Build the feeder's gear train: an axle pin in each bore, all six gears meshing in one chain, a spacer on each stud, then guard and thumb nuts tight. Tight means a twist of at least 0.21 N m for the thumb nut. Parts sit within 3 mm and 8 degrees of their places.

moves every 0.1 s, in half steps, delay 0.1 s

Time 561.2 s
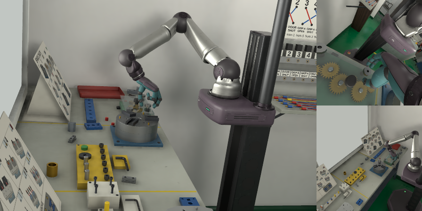C517 R501637703501600500600499509042t515518624i524576625m506575626r490540566l479539560e532546750

Rt500502500i500499500m500498500
Rt501510499i499495500m500495499r500500499l500501499
Rt500503500i500498500m500498500r500500501l501500500
Rt501511498i499494499m500494498r500500499l500500498
Rt499502500i500495500m500496500r500500501l500500501
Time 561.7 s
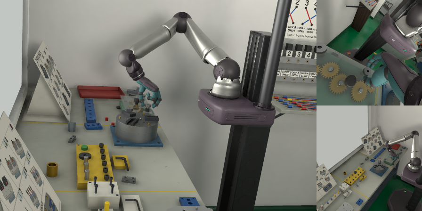C517 R501637703501600500600499509032t516525624i524572625m506571625r490540566l479539559e532546750

Rm500496500
Rt499495501i500497500m500497501l500500501
Ri500495500m500496501
Ri500495500m500496500
R501500498i500501500m500495500
Rt501511498i499496499m500496498r500500499l500500499
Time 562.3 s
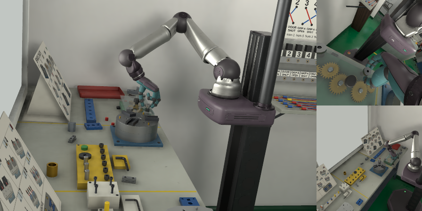C517 R501636703501600500600499509028t515522624i524566626m506565626r490540566l478539560e532546750

Rt502522495i499491497m500491496r500500497l501500497
Rt503530490i498485495m499487493
Rr500500497
Rt502527490i498485495m499485493r500500497l501500497
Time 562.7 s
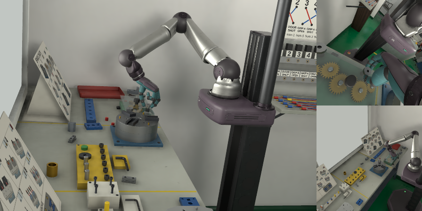C517 R501637703501600500600499509021t516528624i524565625m506564625r490540564l479539557e531546750

Rm500486494
Rt502526491i498484495r500500497
Rm501487495r500500497l500500498
hold
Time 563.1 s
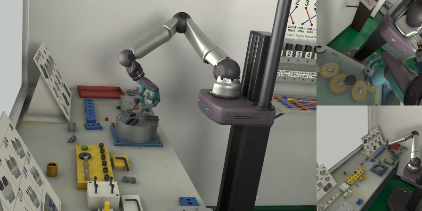C517 R501637703501600500600499509020t515529624i525565625m505562624r490540561l480539555e531546750

R502498501500508500500t502526490r500501497l500501498
R502500501500518500500
R502500501500532500500
R502500501500544500500r500501499l500501499
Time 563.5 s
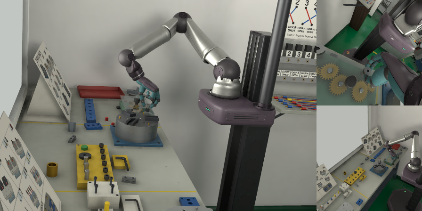C517 R501637703501600500600499503020t514529624i525565625m506563625r490541558l479540552e532546750

R500500500500558500500
R500500500500570500500
R500500500500580500500t505526490i496485495r499501499l500501499
R502498501500586500500e553492531
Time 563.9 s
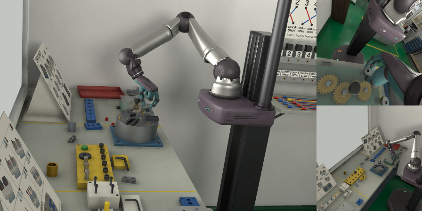C517 R501637703501600500594499465020t514529624i525565625m506563625r490541557l479541551e537545754

R502498501500588500500e560490531
R502500501502588501500e564486529
R502500501502588501500
R502500501500588500500
